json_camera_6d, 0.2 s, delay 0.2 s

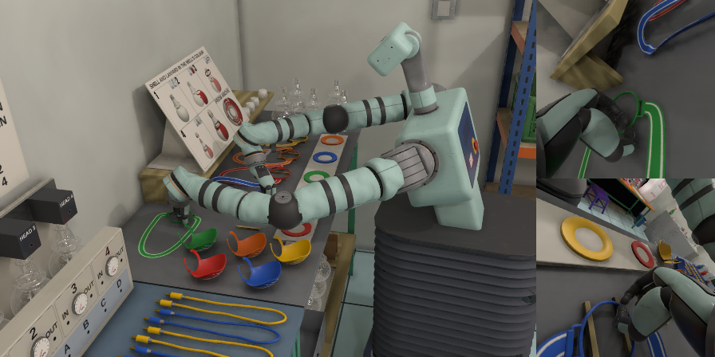R 1 70 1558, 5 88 47, 40 41 -82, 0, tips 14 30 90, 16 45 92, 6 38 53. L -241 126 1495, 5 88 47, 43 40 -81, 0, tips 14 -29 90, 15 -47 91, 5 -36 62. Base. Camera 1596, -5 -88 -47
{"right": {"position": [0.001, 0.070, 1.558], "rotation": [0.917, -0.224, 0.329, 0.395, 0.411, -0.821], "gripper": 0.000, "thumb": [0.014, 0.030, 0.090], "index": [0.016, 0.045, 0.092], "middle": [0.006, 0.038, 0.053]}, "left": {"position": [-0.241, 0.126, 1.495], "rotation": [0.901, -0.243, 0.359, 0.430, 0.402, -0.809], "gripper": 0.000, "thumb": [0.014, -0.029, 0.090], "index": [0.015, -0.047, 0.091], "middle": [0.005, -0.036, 0.062]}, "base": [0.000, 0.000, 0.000]}

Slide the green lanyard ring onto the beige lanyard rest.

{"right": {"position": [0.001, 0.065, 1.556], "rotation": [0.917, -0.224, 0.330, 0.395, 0.412, -0.821], "gripper": 0.016, "thumb": [0.014, 0.019, 0.091], "index": [0.014, 0.059, 0.091], "middle": [0.006, 0.037, 0.061]}, "left": {"position": [-0.240, 0.128, 1.495], "rotation": [0.901, -0.242, 0.359, 0.430, 0.401, -0.809], "gripper": 0.000, "thumb": [0.014, -0.034, 0.090], "index": [0.015, -0.043, 0.091], "middle": [0.005, -0.036, 0.062]}, "base": [0.000, 0.000, 0.000]}
